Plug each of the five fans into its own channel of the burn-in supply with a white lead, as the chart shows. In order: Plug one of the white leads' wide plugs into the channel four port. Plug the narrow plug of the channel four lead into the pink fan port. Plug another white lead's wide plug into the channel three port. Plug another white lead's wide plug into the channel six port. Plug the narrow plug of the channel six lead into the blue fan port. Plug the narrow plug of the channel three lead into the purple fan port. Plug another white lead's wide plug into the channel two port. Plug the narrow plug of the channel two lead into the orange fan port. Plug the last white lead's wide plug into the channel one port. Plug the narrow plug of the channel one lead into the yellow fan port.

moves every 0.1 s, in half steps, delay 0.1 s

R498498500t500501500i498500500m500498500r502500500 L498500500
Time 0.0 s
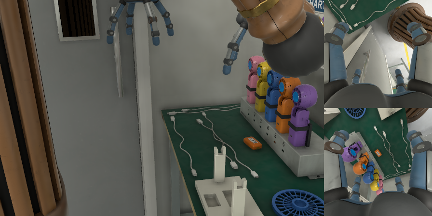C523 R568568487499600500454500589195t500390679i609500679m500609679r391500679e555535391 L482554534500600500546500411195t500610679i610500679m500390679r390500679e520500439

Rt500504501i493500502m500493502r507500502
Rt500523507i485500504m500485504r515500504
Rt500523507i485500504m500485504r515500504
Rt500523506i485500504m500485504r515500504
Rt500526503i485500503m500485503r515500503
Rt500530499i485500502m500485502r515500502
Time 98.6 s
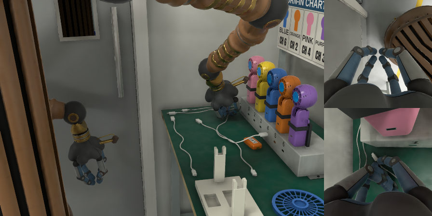C523 R568646580538581545449559437000t500535615i511499678m500493639r489499678e564527467 L432683519513599509582494443015t500518679i518500678m500482679r483500678e328574493

Ri504502502r496503502
Rt500499505i505503503r495503503
Ri507503503r493504503
Ri508504504r491504505
R500506498
R500510498
Rt500499507i501499501r498499501
Rr497499501
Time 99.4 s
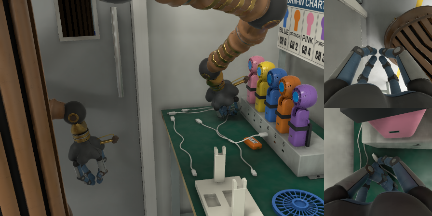C523 R568646580538581545449559437000t500535614i512500679m500493639r489501678e564527467 L432683519513599509582494443015t500518679i518500678m500482679r483500678e328574493

Ri502499501r495499502
R502510498i503502502r493500503
Rt500499505i505504502r492502504
Ri507507503r490505505
Ri491506494r509504494
Ri487505492r513504492
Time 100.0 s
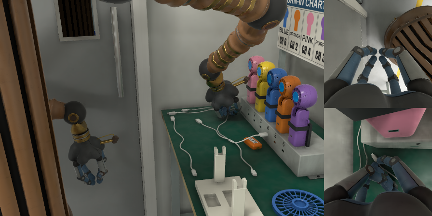C523 R568646580538581545449559437000t500535615i511498678m500493640r489498678e563528467 L432683519513599509582494443015t500518679i518500678m500482679r483500678e328574493

Rt500499506
Rt500499507
hold
hold
hold
Rt500499505
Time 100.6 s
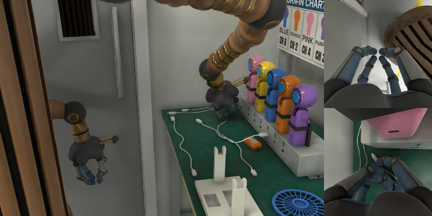C523 R568646580538581545449559437000t500535615i508499676m500494640r491499676e563528467 L432683519513599509582494443015t500518679i518500678m500482679r483500678e328574493

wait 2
R498496496
R498486496
R493478493t500499507
R489474487i489499493r511499493e508476499
R486474483
R486476485
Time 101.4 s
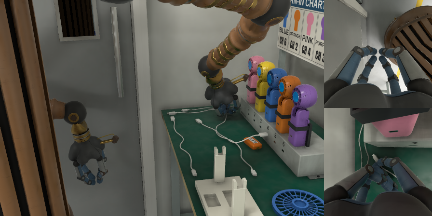C523 R567643579537581545449559437000t500535615i508502676m500493639r491502676e565524466 L432683519513599509582494443015t500518679i518500678m500482679r483500678e328574493

R491486489t500499505i489500493
Rm500494490
R500498498
hold
R498496496
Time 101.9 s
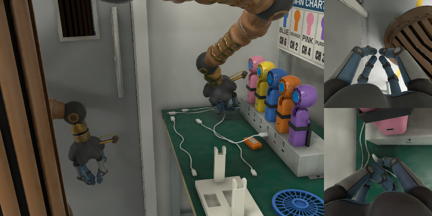C523 R565640577537581545449559437000t500535615i508501676m500493640r491501676e567522465 L432683519513599509582494443015t500518679i518500678m500482679r483500678e328574493

R495488492500510500500
R493480489500522500500
R488476485500530500500
R486474483500534500500
R486474485500534500500
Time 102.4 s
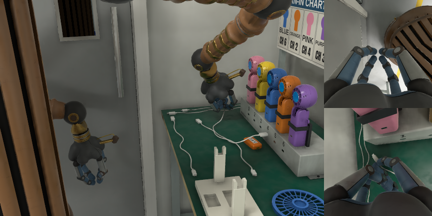C523 R564636575543581540440558445000t500535615i508501676m500493640r491501676e566521467 L432683519513599509582494443015t500518679i518500678m500482679r483500678e328574493

R488474485500534500500
R488472483500534498500
R490472483498532498500e478492524
R492470485498532500500
R494468485500532500500
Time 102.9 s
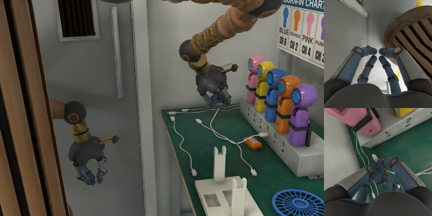C523 R561629571553581524426558466000t500535615i508501676m500493640r491501676e562520471 L432683519513599509582494443015t500518679i518500678m500482679r483500678e328574493

R496470482500530500500
R500472482498526498500
R501476486498522498500
R499482490500516500500
R499490492500508500500
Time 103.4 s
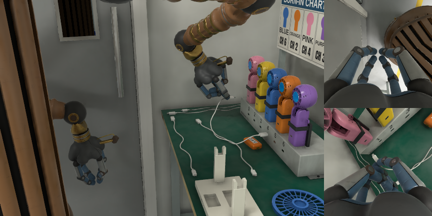C523 R561621567558581510420559486000t500535615i508501676m500494640r491501676e559519474 L432683519513599509582494443015t500518679i518500678m500482679r483500678e328574493

hold
hold
R520498500
R540498502500502502500e506496495
R546498501
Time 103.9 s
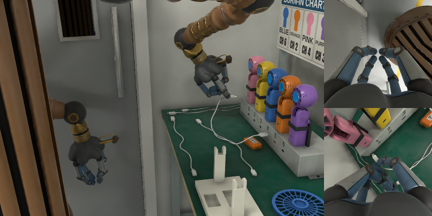C523 R562620566558581507420559489000t500535614i508501676m500493639r491501676e559518474 L432683519513599509582494443015t500518679i518500678m500482679r483500678e328574493

R538498500
R526498499
R516498500
R508498499
hold
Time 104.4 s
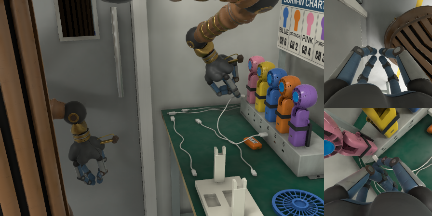C523 R572621567557582507419558490000t500535615i508501676m500494640r491501676e561518472 L432683519513599509582494443015t500518679i518500678m500482679r483500678e328574493

hold
hold
R504496496
R506496497
hold
R502500498
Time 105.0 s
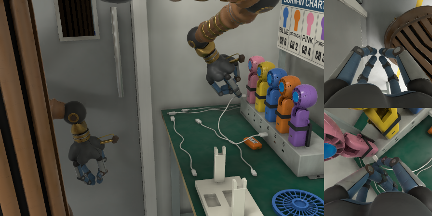C523 R573620567557582507419558490000t500535614i508501676m500493639r491501676e561518472 L432683519513599509582494443015t500518679i518500678m500482679r483500678e328574493

R502500498
R502502500
hold
R500502498
R500502500
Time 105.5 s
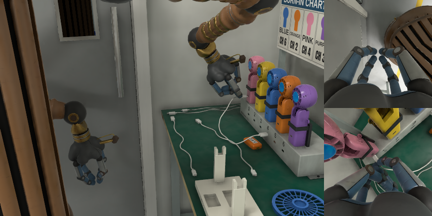C523 R573621567557582507419558490000t500535615i508502676m500493640r491501676e561518472 L432683519513599509582494443015t500518679i518500678m500482679r483500678e328574493

R502502500
R502502500
hold
R502498498
R504496498
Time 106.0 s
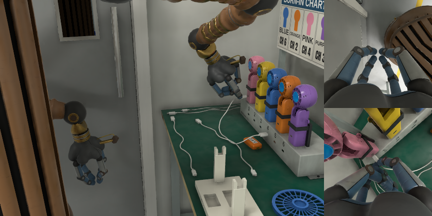C523 R574622568557582507419558490000t500535615i508502676m500493640r491501676e560519473 L432683519513599509582494443015t500518679i518500678m500482679r483500678e328574493

R506494497
R506494497
hold
hold
R504496496
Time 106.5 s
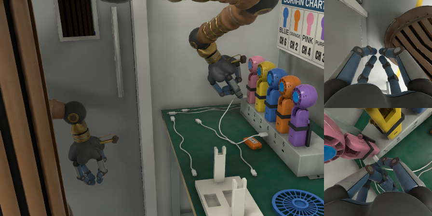C523 R574621568557582507419558490000t500535615i508503676m500493640r491503676e561519472 L432683519513599509582494443015t500518679i518500678m500482679r483500678e328574493

R506494497
R508494497
R510496497
R510498499
R512498499500500500500
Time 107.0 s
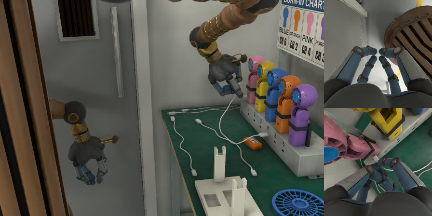C523 R575621568557582507419557490000t500535615i509504676m500494640r491504676e561519472 L432683519513599509582494443015t500518679i518500678m500482679r483500678e328574493

R514498497
R514500497
R514500497t500499506i489495493
Rt500499507r511495493
hold
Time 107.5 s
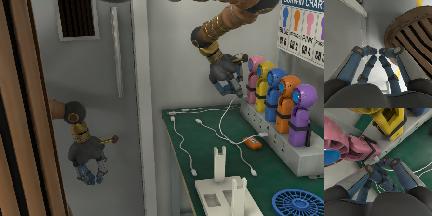C523 R576621568556582507418557489000t500535614i508507676m500493639r491505676e561519472 L432683519513599509582494443015t500518679i518500678m500482679r483500678e328574493

Rm500494491
R510498497
R506500495
R502500496
R500502496
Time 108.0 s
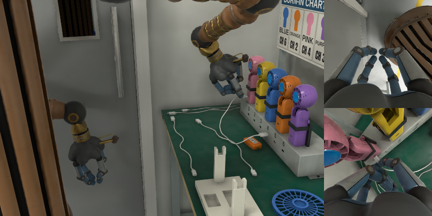C523 R576621568556582507418557489000t500535615i509506676m500494640r491505676e561519472 L432683519513599509582494443015t500518679i518500678m500482679r483500678e328574493

R498500496
R500500496
hold
hold
R502498496i506500501r494500501
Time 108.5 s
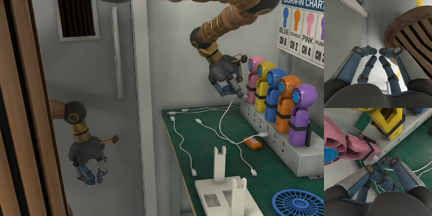C523 R575621568557582507419557490000t500536615i509503676m500493639r491502676e561519472 L432683519513599509582494443015t500518679i518500678m500482679r483500678e328574493

hold
Rt500499505
Ri506500500r494500500
Ri506499500r494499500
Ri507498501r493499501
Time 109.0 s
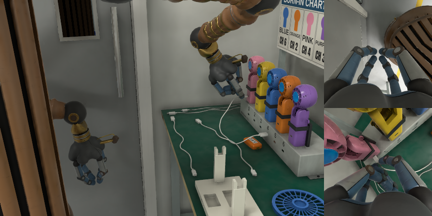C523 R575621568557582507419557490000t500535615i514503677m500494640r486502677e561519472 L432683519513599509582494443015t500518679i518500678m500482679r483500678e328574493

Rt500499506i507498502r493499502
Rt500499507r496499502
Ri502499501
hold
hold
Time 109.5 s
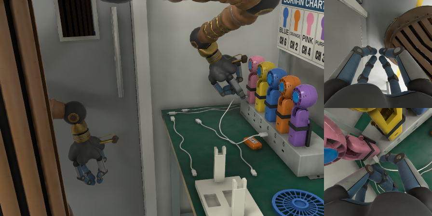C523 R575621568557582507419557490000t500535615i522501678m500493639r478500678e561519472 L432683519513599509582494443015t500518679i518500678m500482679r483500678e328574493

R495502494500500498500t500499505
R491504493502500496500
R489504493502500496500
R491502495500500496500t500499505e491498509
R493502495t500499506
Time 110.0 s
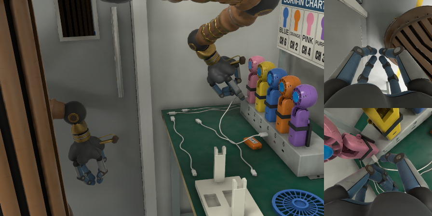C523 R574622567559581507420559490000t500535615i522500678m500493639r478500679e561520472 L432683519513599509582494443015t500518679i518500678m500482679r483500678e328574493

Rm500494491
Rt500499507m500494491
hold
Ri494500500r506500500
Rt500499505
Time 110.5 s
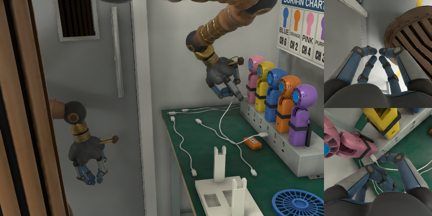C523 R573623567560580507421560489000t500535615i522500678m500493639r478500679e560519473 L432683519513599509582494443015t500518679i518500678m500482679r483500678e328574493

Ri494500500r506500500
Ri494500500r506500500
Ri494500499r506500499
Rt500499506i493500499r507500498
Rt500499507i492500497r509500497
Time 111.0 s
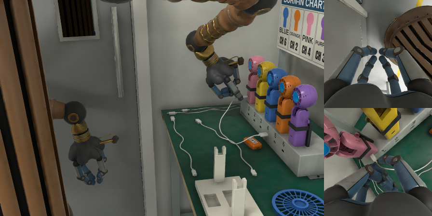C523 R573623567560580507421560489000t500535615i514500679m500493639r486500679e560519473 L432683519513599509582494443015t500518679i518500678m500482679r483500678e328574493

Ri493500497m500494491
Ri494500497
Ri490500495
Rt500499505
Rt500499504i489499494
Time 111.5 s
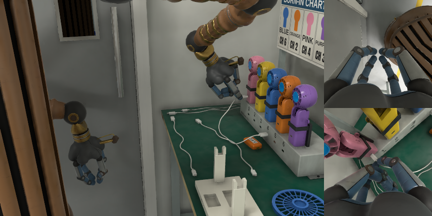C523 R573623567560580507421560489000t500535615i509500678m500493639r491500678e560519473 L432683519513599509582494443015t500518679i518500678m500482679r483500678e328574493

Ri488499493
R502498498t500499505i487499492
R504498502t500500506i487499492r505499497
R506498503t500500507r508499495
R506498501502498500500m500494491r509498494
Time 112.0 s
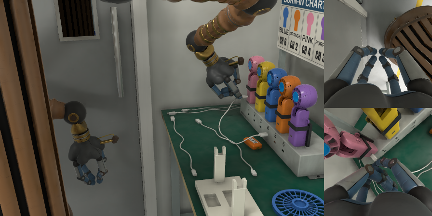C523 R573623567559580507421560489000t500535615i504500675m500493639r489502679e560519473 L432683519513599509582494443015t500518679i518500678m500482679r483500678e328574493

Ri494498495r513496492
Ri496497496r513494492
Rt500499505i498496498r513493492
Rt500499504i500498499r510496494
R504498498i500500501r505498498
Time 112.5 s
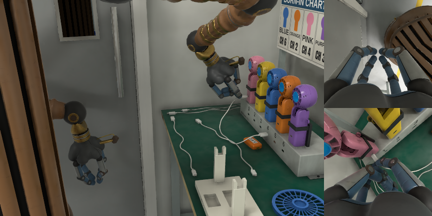C523 R574623568559580508421560489000t500535615i504499674m500493639r492500677e560519473 L432683519513599509582494443015t500518679i518500678m500482679r483500678e328574493

Rt500499505r504500498
Rt500499506r503500499
Rt500500507
hold
Ri496496498
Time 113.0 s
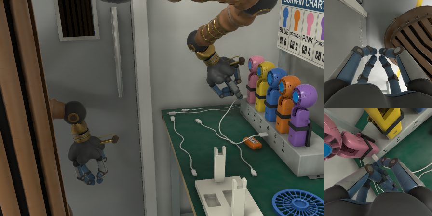C523 R574623568559580508421560489000t500535615i507502676m500493639r491500678e560519473 L432683519513599509582494443015t500518679i518500678m500482679r483500678e328574493

Ri495495497
Rt500499505i494493497
Rt500499504i493492495
Ri492491495
Rt500499505i491491494
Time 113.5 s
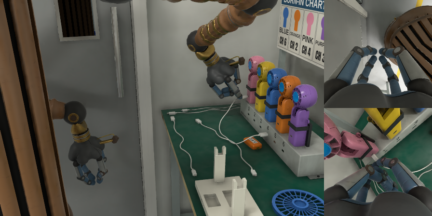C523 R574623568559580508421560489000t500535615i506501676m500493639r490500678e560519473 L432683519513599509582494443015t500518679i518500678m500482679r483500678e328574493

Rt500499506r505500497
Rt500499507i495493497r509501495
R504502498i496494498r511502493
R504508500i498495499r512503492
R506508499i499495500r513503492
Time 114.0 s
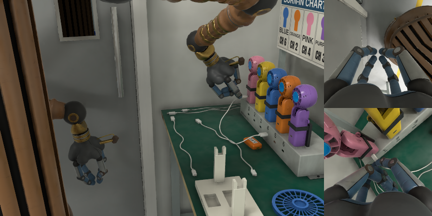C523 R573623568559580508421560489000t500535615i504499675m500493639r491499678e560520473 L432683519513599509582494443015t500518679i518500678m500482679r483500678e328574493

R510504499t500499505i499496500r511503493
R516498498t500499504i500499500r505500497
R518496498i499499499r503499498
R518494498t500499505i498497498
R518494498t500500506i495491497r503498498
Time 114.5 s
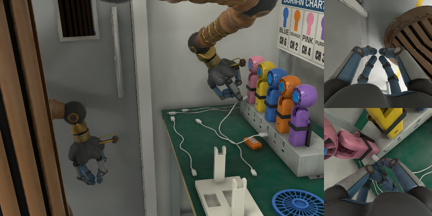C523 R575624568559580508420560489000t500534615i507504677m500492639r492502677e560521473 L432683519513599509582494443015t500518679i518500678m500482679r483500678e328574493

Rt500500507i493491496
R512494497i491490495m500494490
Ri489491494r503499499
Ri488491493r505499498
Rt500499505m500494491r507498497
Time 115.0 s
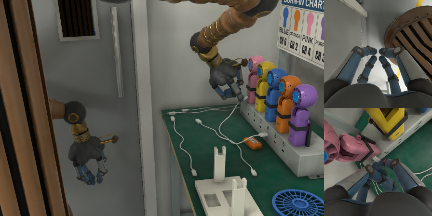C523 R576624568559581508420559489000t500535615i507508676m500493639r492501676e560521472 L432683519513599509582494443015t500518679i518500678m500482679r483500678e328574493

R506496499t500499504i487490492r508498496
R502496498r509498496
R496498496500502498500t500499505r509499495
R494498497t500499506i491491494r504501497
R494498497t500500507i497492498m500494491r502503498
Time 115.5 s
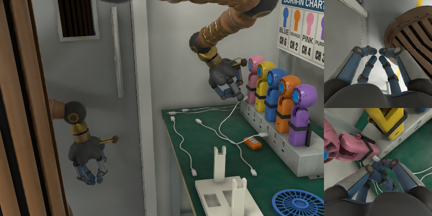C523 R576624568559580507420560489000t500535614i505506676m500493639r493497677e560521473 L432683519513599509582494443015t500518679i518500678m500482679r483500678e328574493

Ri499494499
Ri500495500r502504499
Rt500499507i500496500
Rt500499505
hold
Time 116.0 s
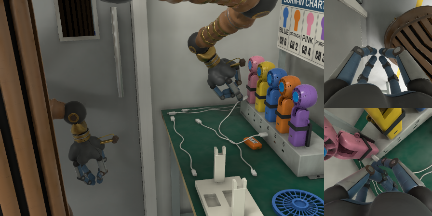C523 R575624568559580507421560490000t500535615i507504676m500493639r492498677e560521473 L432683519513599509582494443015t500518679i518500678m500482679r483500678e328574493

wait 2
Rt500499506i506496503r495502501
Rt500499507i506496501r494502501
Ri506495501r494502501
Ri506493501r494501501
Ri506490501r494500501
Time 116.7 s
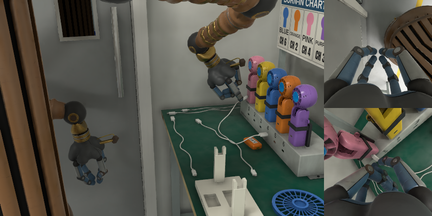C523 R575624568559580507421560490000t500535615i511503676m500493639r486500678e559521473 L432683519513599509582494443015t500518679i518500678m500482679r483500678e328574493

Rt500499505i506490501
Rt500499504i506490500
Ri507491501r498500500
Rt500499505i509491502
Rt500500506i512492505
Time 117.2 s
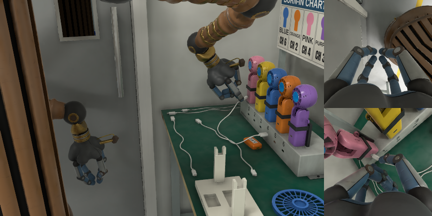C523 R574624568559580507420560490000t500534614i518499677m500493639r481500679e559521473 L432683519513599509582494443015t500518679i518500678m500482679r483500678e328574493

Rt500500507i507497504m500494490
Ri500505501
Ri494507499
Ri494506498m500494491
Rt500499505i495504499
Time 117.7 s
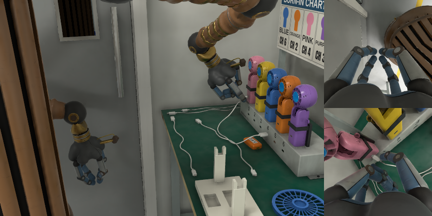C523 R575624568560580507421560490000t500535615i523498680m500493639r480500679e559521473 L432683519513599509582494443015t500518679i518500678m500482679r483500678e328574493

R498496496
hold
R500498498
Rt500499506
Rt500499507
